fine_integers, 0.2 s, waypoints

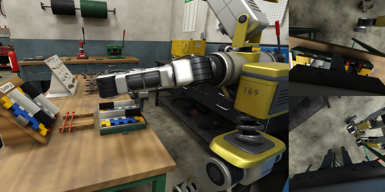R 291 -215 153, 0 0 -100, -91 41 0, 28. L 376 273 40, 0 0 -100, -99 13 0, 0. Base. Camera -355 612 412, 85 -41 -34, -43 -90 2
29134,-21477,15280,-17017,26403,-36,2766,37560,27326,3969,20674,-23587,24,0,0,0,0

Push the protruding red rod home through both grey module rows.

29037,-21469,15301,-17025,26440,-36,2766,37545,27572,3977,20677,-23591,28,0,19,12,1
